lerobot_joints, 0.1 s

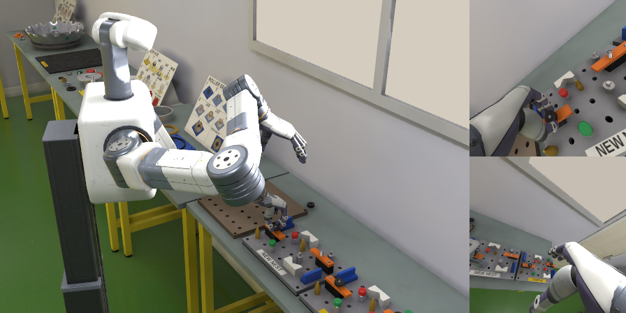R joints 108 50 -81 128 -103 93 -103, 460 -150 454, 0 0 -100, 100 0 0, 96, tips 15 -12 123, 21 106 124, 4 106 125, -13 107 122, -28 104 102. L joints 21 19 -47 101 -7 -86 67, 520 111 59, 1 0 -100, -94 -34 -1, 18, tips 20 -30 124, 24 -64 126, 5 -61 125, -10 -43 56, -22 -42 51. Torso joints 888. Base. Camera 133 -1459 1126, 14 88 -44, 99 -16 -1
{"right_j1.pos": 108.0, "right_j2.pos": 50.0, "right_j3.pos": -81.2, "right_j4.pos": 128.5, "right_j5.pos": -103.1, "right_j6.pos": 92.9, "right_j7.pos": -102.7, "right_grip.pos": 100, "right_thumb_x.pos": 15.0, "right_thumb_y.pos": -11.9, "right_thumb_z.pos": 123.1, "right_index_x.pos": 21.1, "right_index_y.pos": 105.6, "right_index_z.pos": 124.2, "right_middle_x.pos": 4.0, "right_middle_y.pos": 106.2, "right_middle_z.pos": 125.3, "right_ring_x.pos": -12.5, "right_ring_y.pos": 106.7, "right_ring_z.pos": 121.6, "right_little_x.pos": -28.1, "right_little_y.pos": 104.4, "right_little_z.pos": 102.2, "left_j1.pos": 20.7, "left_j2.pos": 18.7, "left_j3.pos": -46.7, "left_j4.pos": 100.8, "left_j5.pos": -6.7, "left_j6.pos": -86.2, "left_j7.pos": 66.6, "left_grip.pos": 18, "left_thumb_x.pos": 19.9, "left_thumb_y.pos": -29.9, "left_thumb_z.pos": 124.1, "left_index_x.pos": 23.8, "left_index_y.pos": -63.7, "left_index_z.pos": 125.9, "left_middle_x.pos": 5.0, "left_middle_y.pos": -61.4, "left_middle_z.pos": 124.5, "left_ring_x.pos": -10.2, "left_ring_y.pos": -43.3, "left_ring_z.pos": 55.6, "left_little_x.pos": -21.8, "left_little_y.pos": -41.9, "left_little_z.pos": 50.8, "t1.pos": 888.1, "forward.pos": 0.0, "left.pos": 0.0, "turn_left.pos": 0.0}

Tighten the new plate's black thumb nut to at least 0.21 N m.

{"right_j1.pos": 108.0, "right_j2.pos": 50.0, "right_j3.pos": -81.2, "right_j4.pos": 128.4, "right_j5.pos": -103.2, "right_j6.pos": 92.9, "right_j7.pos": -102.8, "right_grip.pos": 100, "right_thumb_x.pos": 14.9, "right_thumb_y.pos": -11.9, "right_thumb_z.pos": 123.1, "right_index_x.pos": 21.1, "right_index_y.pos": 105.6, "right_index_z.pos": 124.3, "right_middle_x.pos": 3.9, "right_middle_y.pos": 106.2, "right_middle_z.pos": 125.3, "right_ring_x.pos": -12.6, "right_ring_y.pos": 106.7, "right_ring_z.pos": 121.6, "right_little_x.pos": -28.1, "right_little_y.pos": 104.4, "right_little_z.pos": 102.2, "left_j1.pos": 20.9, "left_j2.pos": 19.7, "left_j3.pos": -47.0, "left_j4.pos": 101.2, "left_j5.pos": -5.2, "left_j6.pos": -84.4, "left_j7.pos": 64.6, "left_grip.pos": 3, "left_thumb_x.pos": 11.3, "left_thumb_y.pos": -60.9, "left_thumb_z.pos": 111.1, "left_index_x.pos": 20.9, "left_index_y.pos": -44.4, "left_index_z.pos": 118.8, "left_middle_x.pos": 5.7, "left_middle_y.pos": -49.4, "left_middle_z.pos": 118.7, "left_ring_x.pos": -10.4, "left_ring_y.pos": -43.6, "left_ring_z.pos": 55.3, "left_little_x.pos": -21.0, "left_little_y.pos": -41.0, "left_little_z.pos": 51.4, "t1.pos": 888.1, "forward.pos": 0.0, "left.pos": -0.1, "turn_left.pos": 0.0}
